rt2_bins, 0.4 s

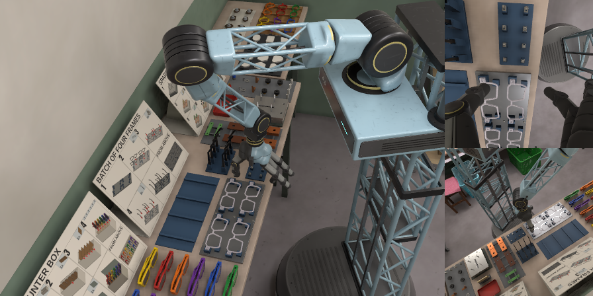R 374 -126 75, 1 0 -100, -92 38 0, 111, tips 0 -71 176, 30 124 157, 0 63 178, -30 124 157. Camera 532 1026 1390, -3 -71 -71, -99 11 -7

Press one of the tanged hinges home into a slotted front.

0 118 113 128 128 128 128 118 128 136 128 128 128 128 128 117 125 128 128 128
